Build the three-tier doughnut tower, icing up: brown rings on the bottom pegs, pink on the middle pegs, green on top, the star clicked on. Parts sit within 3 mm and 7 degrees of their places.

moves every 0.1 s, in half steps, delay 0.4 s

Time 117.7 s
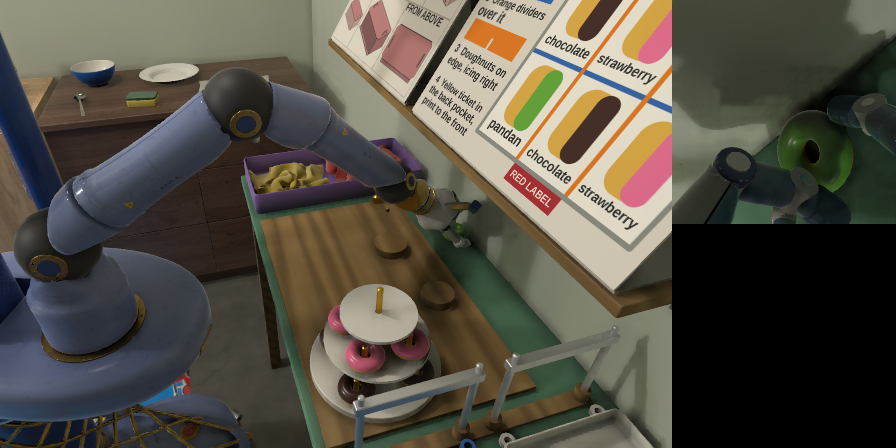C536 R569646453565565540445576466055t500527600i534520647m466520646e470558397

Rm514498496
Rm513501496
hold
hold
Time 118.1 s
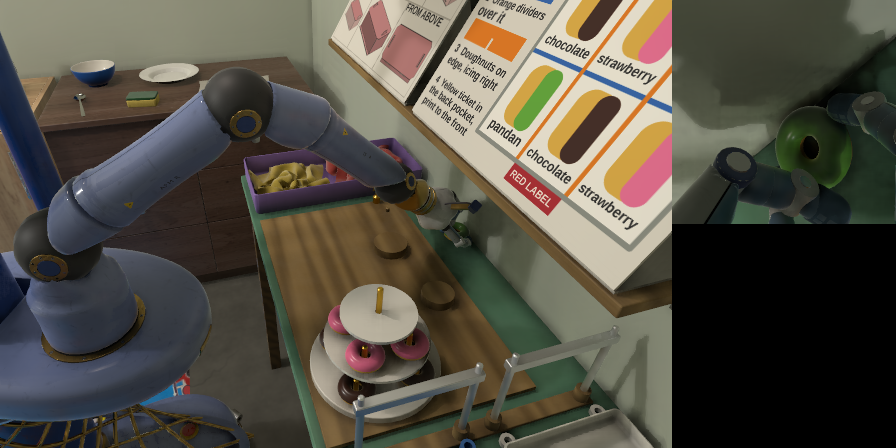C536 R569646453565565540445576466053t500529602i536519647m469515648e470558397

R498492500
R494484499
R487472492
R477460483500502502500
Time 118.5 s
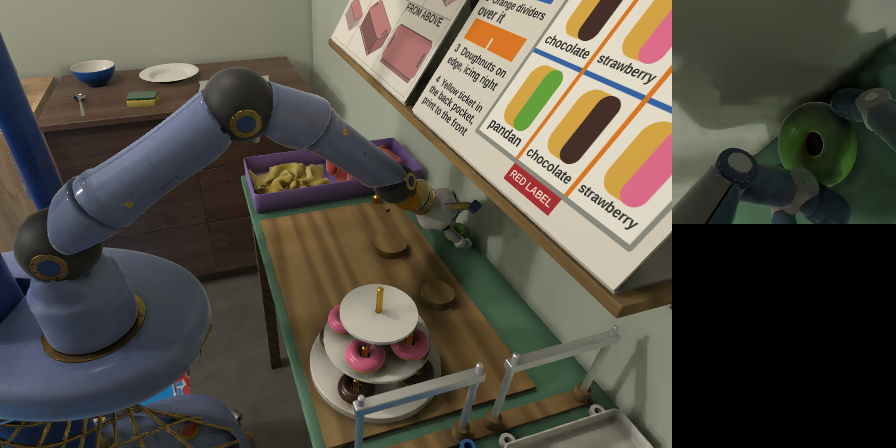C536 R569646453565565540445576466053t500529602i539519648m473516646e470558397

R469446466500506502500
R462442449498508502500
R456442436498510502500
R453446426498512502500
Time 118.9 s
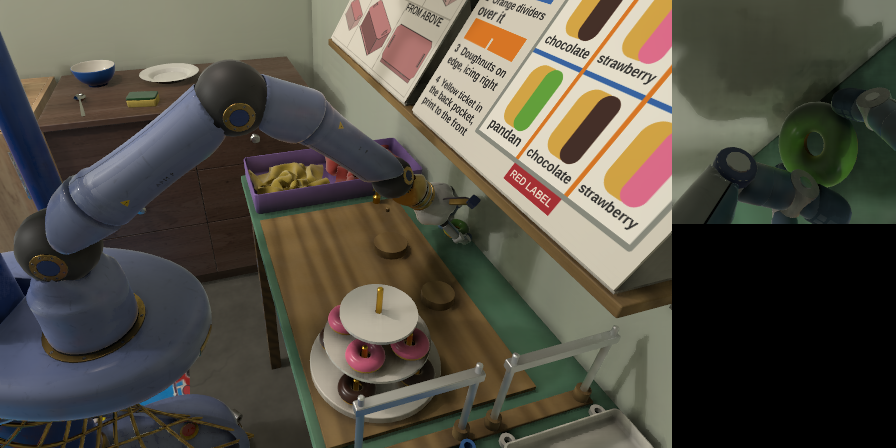C536 R567641452565565540445576466053t500529602i539520648m473516646e468555396

R452448420498514502500
R454450418499516504500
R456452417499516504500
R458456417498514502500
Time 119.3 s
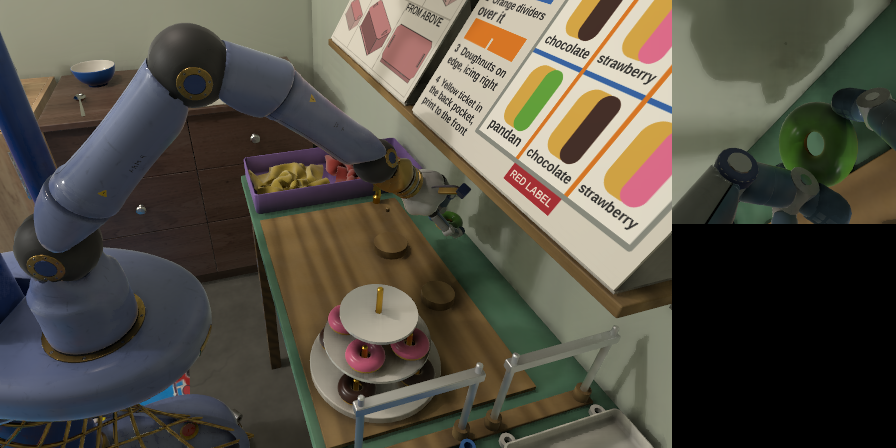C536 R559629440567565536442576470053t500529602i539520648m473516646e458543391

R457456413498514502500
R455454411500514502500
R453456412500516500500
R454460418500516500500
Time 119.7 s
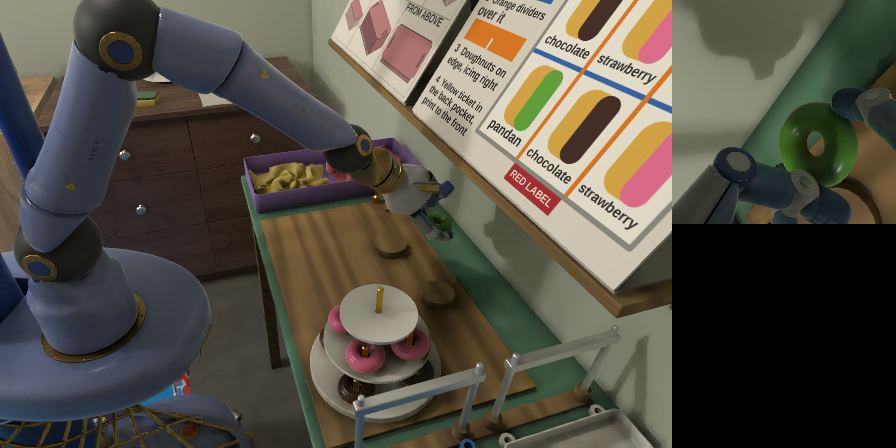C536 R549618422570566528438575476053t500529602i539520648m473516646e444532383

R457466427500514502500
R462468431500512502500
R464470434500510500500
R467470436500510498500
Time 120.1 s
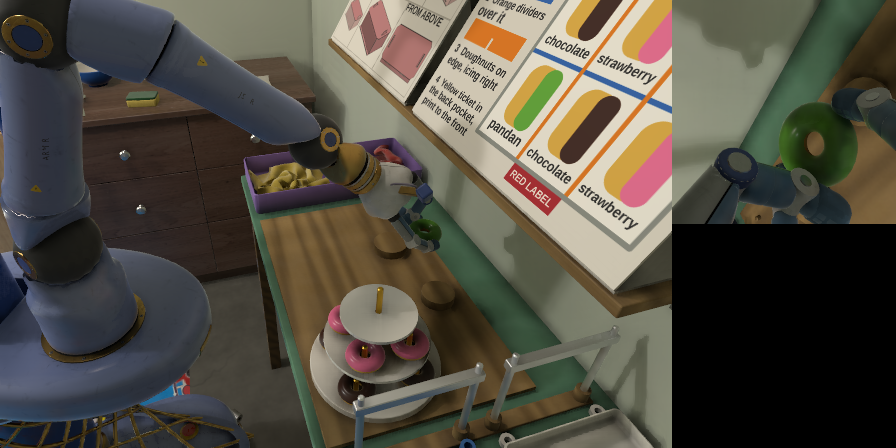C536 R539609403572566520436575484053t500529602i539520648m473516646e429526373

R466470434500512500500
R464472430500512500500e443504458
R459476423500514498500e439508452
R462486429501512496500e445508467
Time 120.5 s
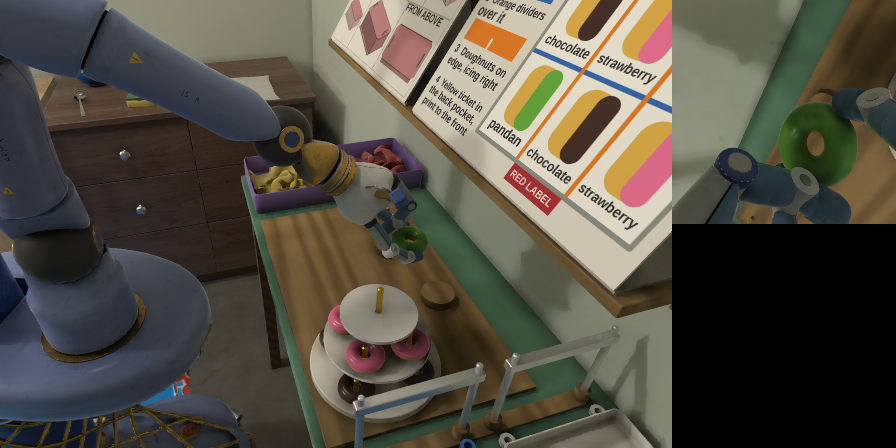C536 R531602388574566513435575489053t500528602i539520648m473516646e415523367

R470504446502510498500e464504489
R481518464500508500500e484500504
R491520481e499496510
R497514492
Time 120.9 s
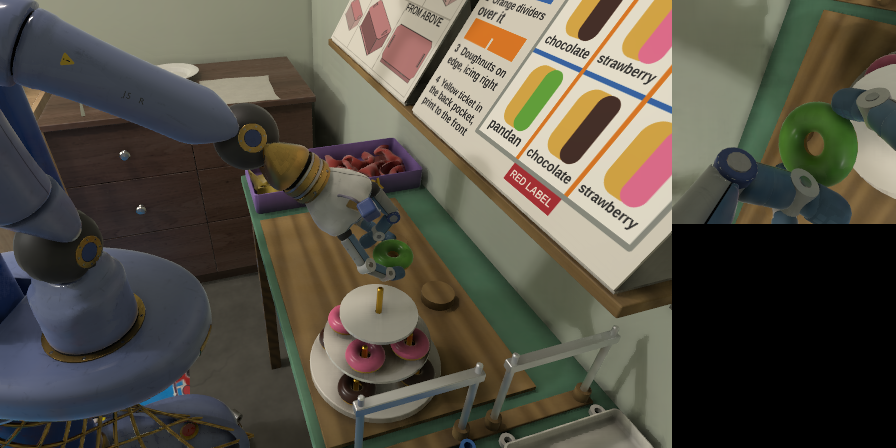C536 R523597373575565506435576496053t500529602i539520648m473516646e403524359

hold
hold
R500500500
R502500502498498498500
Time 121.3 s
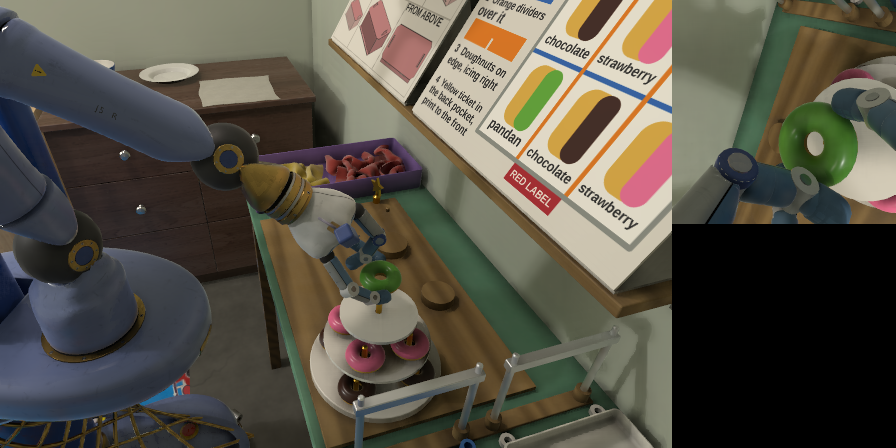C536 R519600366576565503435576499053t500529602i539520648m473516646e399524359

R503502504496496499500
R501504506492492499500
R501506508490490499500
R501508506492488499500
R501514504494486501500
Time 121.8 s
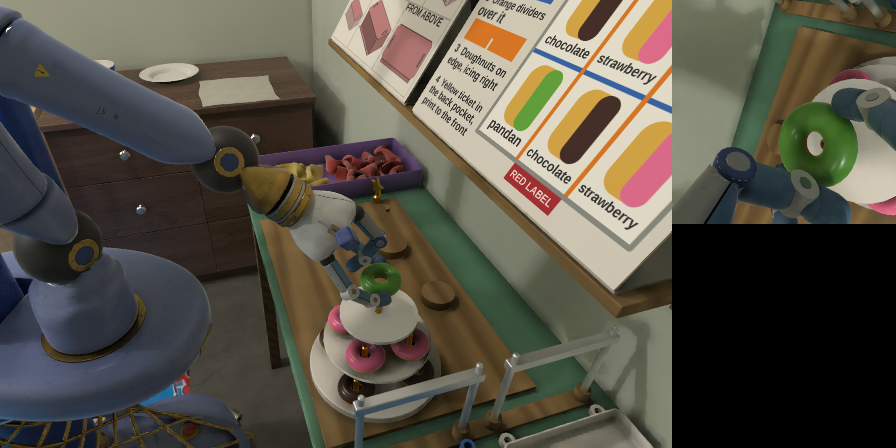C536 R520601366576565503435576498053t500529602i539520648m473516646e399523360

R500520502496488501500
R502526500498488500500
R500536500498486500500
R498542498500486500500
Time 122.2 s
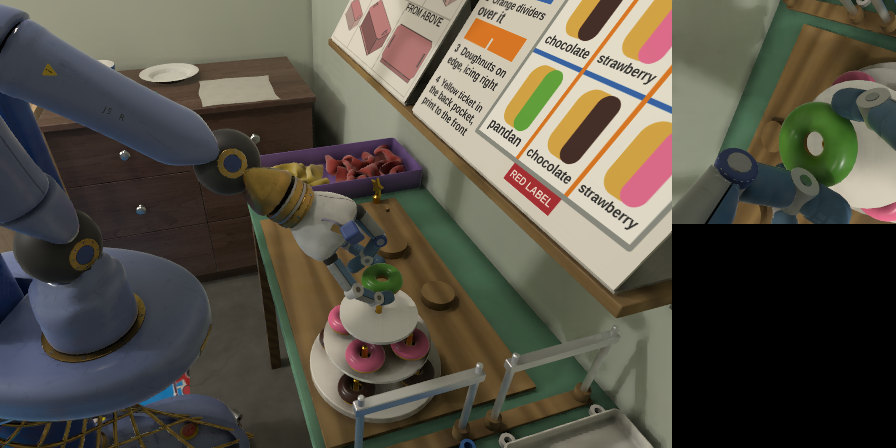C536 R520602368576564504436576489053t500529602i539520648m473516646e400523360

R498536500500488500500
R496526501500490500500
R498514500e508502499
R500504500e503498508
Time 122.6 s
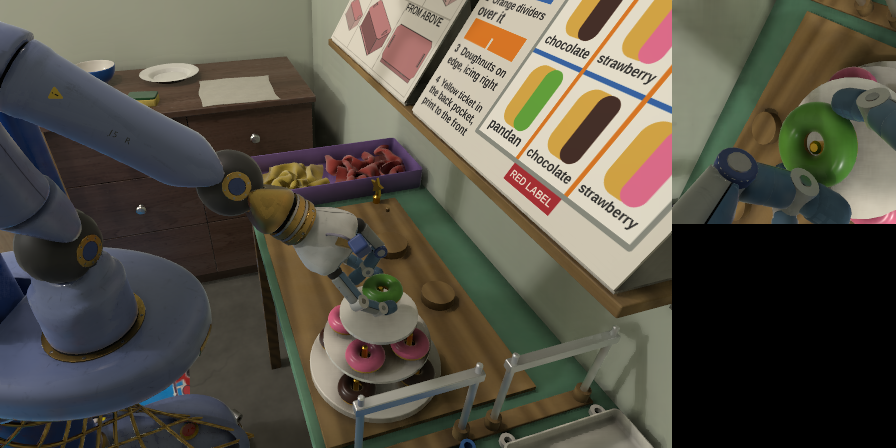C536 R520608368576565510438576480053t500529602i539520648m473516646e404525354

Re501498504
hold
hold
Ri508504500m498501500
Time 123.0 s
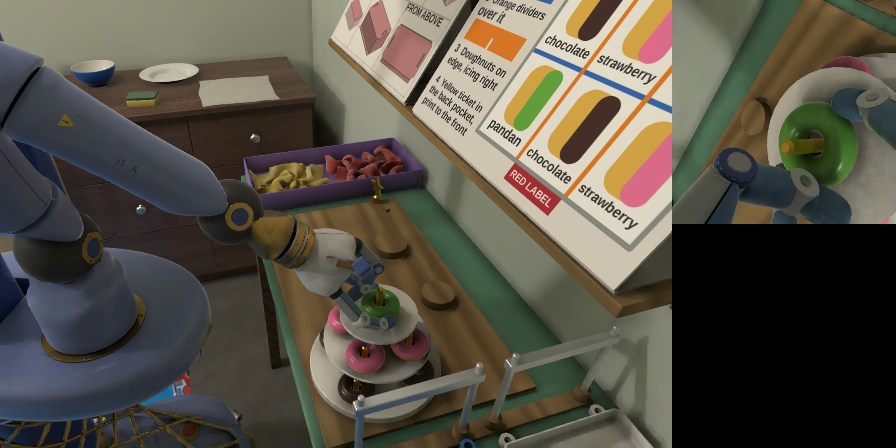C536 R520614368575564516440576476053t500529602i539520648m473516646e407526351

Ri513507500m496502500
Ri514508500m495503500
Ri507505499m497502500
Ri498501499m500499500
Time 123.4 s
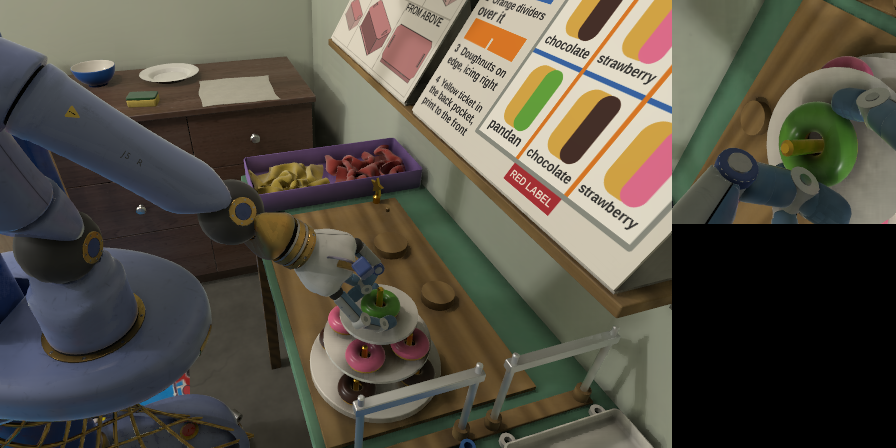C536 R520614368575565516439576476053t500528602i539520648m473516646e407526352

Ri494499499
hold
Ri497499500
Ri498500500
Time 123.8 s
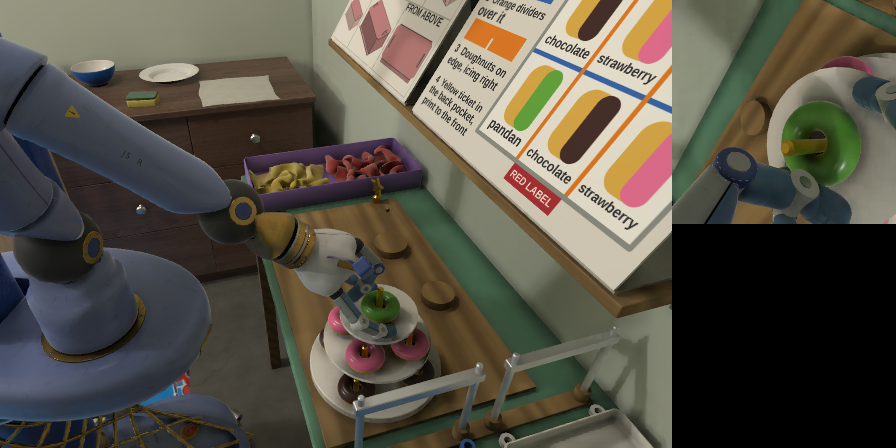C536 R520614368575565516439576476066t500529602i552527648m469519646e407526352

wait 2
R496492503
R493482505
R493472505
R493464505e469522450
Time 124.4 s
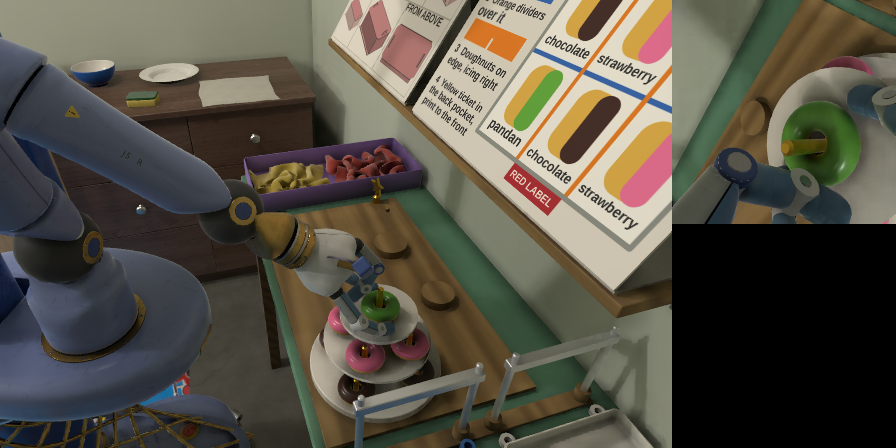C536 R520614368575565516439576476061t500529602i546526647m470517646e407526352

R494458503e468526448
R494456503
R498472500
R500490500
